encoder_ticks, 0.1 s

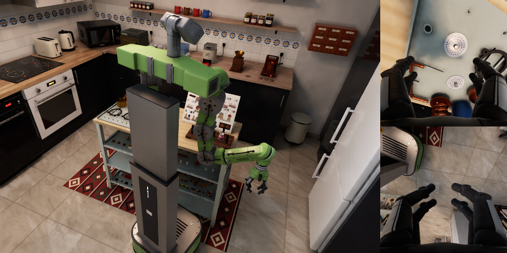R joints 71 -7 6 118 106 156 104, 151 -498 92, -9 -4 -100, 43 -90 0, 31, tips 18 -24 147, 18 23 146, -18 24 147, -18 -24 146. L joints 48 3 27 79 125 142 24, 357 505 101, 0 -1 -100, -61 79 -1, 116, tips 18 66 147, 18 -66 147, -18 -66 147, -18 65 147. Torso joints 828. Base. Camera -802 -678 1109, 68 46 -58, 59 -81 6
2850,1967,2112,3393,3259,3822,3232,31,18,-24,147,18,23,146,-18,24,147,-18,-24,146,2596,2088,2353,2943,3469,3664,2325,116,18,66,147,18,-66,147,-18,-66,147,-18,65,147,828,0,0,2048

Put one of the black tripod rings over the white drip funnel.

2850,1967,2112,3393,3259,3822,3233,31,18,-23,147,18,23,146,-18,24,147,-18,-24,146,2678,2153,2304,2891,3519,3584,2327,116,19,66,147,18,-66,147,-18,-66,147,-18,66,147,828,0,0,2048
